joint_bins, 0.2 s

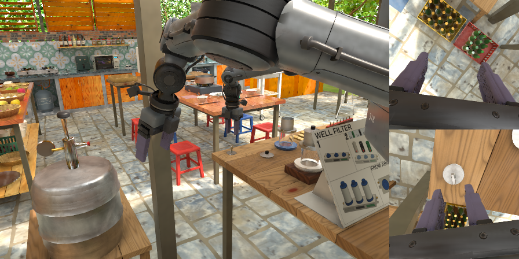R joints 97 57 -121 48 -74 19 15, 501 -638 916, -1 0 -100, -92 39 0, 34. L joints 112 16 -106 84 -69 7 -40, 605 39 1087, 32 -12 -94, -34 -94 0, 78. Torso joints 412. Base. Camera 317 631 1354, 27 -91 -32, -96 -28 -3

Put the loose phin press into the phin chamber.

116 123 129 120 136 134 127 92 128 128 128 128 128 128 128 212 128 128 128 128
